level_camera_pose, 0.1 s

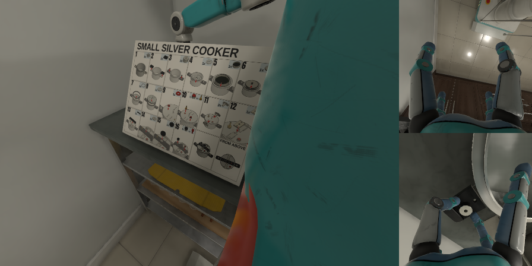R -63 198 642, 0 100 0, -38 0 -92, 31, tips 0 -23 123, 94 0 110, 0 22 123, -94 0 110. L -342 125 -232, 0 100 0, 87 0 50, 126, tips 0 73 123, 73 0 123, 0 -73 123, -73 0 123. Base. Head -60 38. Camera 293, 0 62 79, 100 0 0
R484550411500600500462500408031t500500500i500500500m500500500r500500500 L414531192500600500587500550126t500500500i500500500m500500500r500500500 B500500500 E500500

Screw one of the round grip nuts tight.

R484550411500600501490501401032t500501500i502500499m500501500r499500499 E501500
